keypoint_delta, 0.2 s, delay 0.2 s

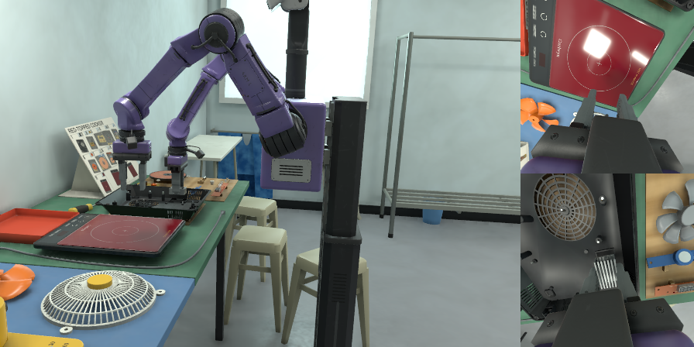R -285 442 1684, 0 100 0, 11 0 99, 33. L -338 331 1268, 0 100 0, 100 0 6, 40. Base. Camera 510, 1 22 98, 100 -4 0

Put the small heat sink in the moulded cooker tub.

R500519500504499533497499467 L500500500 B500500500
